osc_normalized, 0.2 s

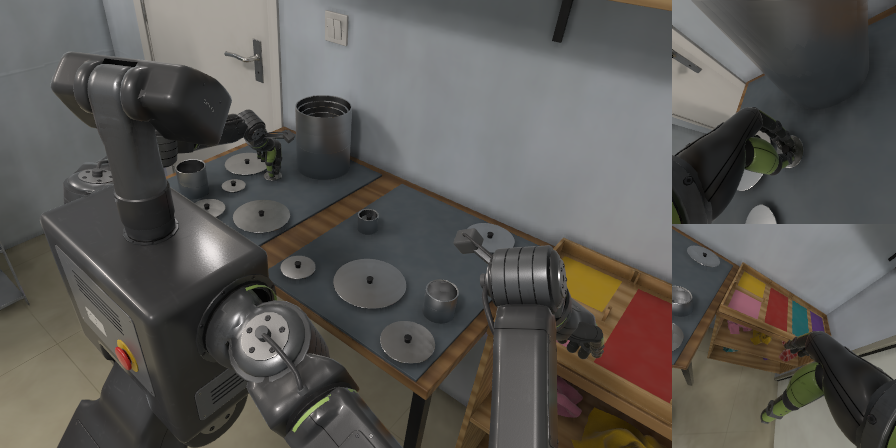R 311 -427 1070, 0 0 -100, 96 -29 0, 96, tips 15 -12 123, 21 106 124, 4 106 125, -13 107 122, -28 104 102. L 652 505 831, 0 0 -100, -88 -47 0, 7, tips 15 -36 125, 24 -56 126, 7 -60 126, -10 -40 65, -21 -39 58. Base. Camera -213 -526 1611, 60 54 -59, 68 -74 2

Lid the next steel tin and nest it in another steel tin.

[0.003, 0.002, 0.000, 0.000, 0.000, 0.000, -1.00, 0.000, 0.000, 0.000, 0.000, 0.000, 0.000, 0.000, 0.000, 0.000, 0.000, 0.000, 0.000, 0.000, 0.000, 0.000, 0.004, 0.004, 0.015, 0.000, 0.000, 0.000, 1.00, 0.003, -0.021, -0.010, -0.003, 0.012, -0.006, -0.003, 0.011, -0.005, 0.000, 0.000, -0.009, 0.006, 0.000, -0.009, 0.000, 0.000, 0.000]
